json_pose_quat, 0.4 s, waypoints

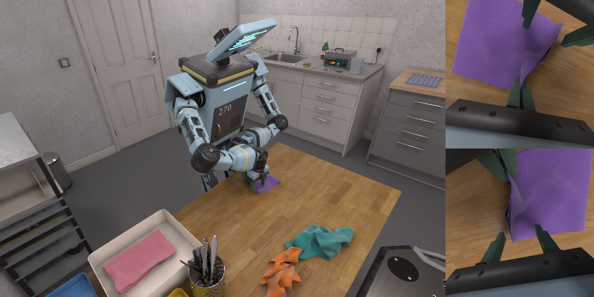R 356 -87 779, 1 5 -100, 16 99 5, 62. L 251 -65 773, 17 4 -98, 2 -100 -3, 3. Base. Camera 923 -889 1651, -60 59 -54, 72 69 -4
{"right": {"position": [0.356, -0.087, 0.779], "rotation": [0.001, 0.078, 0.997, 0.023], "gripper": 0.062}, "left": {"position": [0.251, -0.065, 0.773], "rotation": [0.018, -0.996, -0.009, -0.087], "gripper": 0.003}, "base": [0.000, 0.000, 0.000]}

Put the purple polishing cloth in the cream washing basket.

{"right": {"position": [0.355, -0.087, 0.768], "rotation": [0.002, 0.095, 0.995, 0.022], "gripper": 0.072}, "left": {"rotation": [0.017, -0.996, -0.010, -0.087], "gripper": 0.001}}
